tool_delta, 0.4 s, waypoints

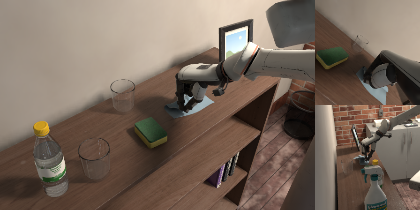R 109 646 818, -14 98 10, -76 -17 63, 0, tips 19 58 177, 24 73 179, 9 64 89, -15 61 79, -31 60 72. Camera 1631, 2 62 79, 100 -3 0

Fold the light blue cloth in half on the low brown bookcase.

R521510501500502504501t504520493i503481492m500500500r500500500l501499501
